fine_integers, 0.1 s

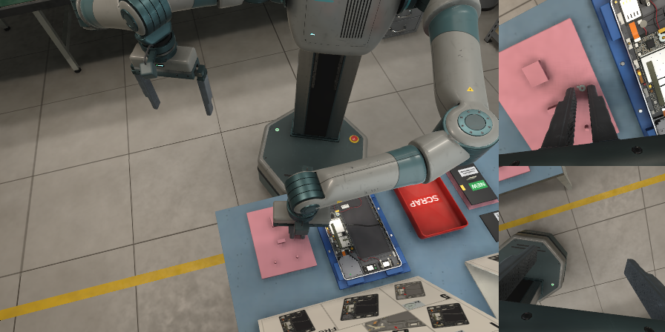R 476 -355 279, 0 0 -100, 0 -100 0, 128. L 661 -32 24, 0 0 -100, -15 99 0, 17. Base. Camera 952 -47 882, -48 -16 -86, -20 98 -7
47558,-35453,27912,-31397,1,33,12800,66141,-3242,2413,2393,-31316,-28,1733,0,0,0

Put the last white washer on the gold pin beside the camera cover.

47534,-35441,27914,-31407,2,17,12800,66055,-3340,3575,-589,-31393,-48,1733,8,-3,-3
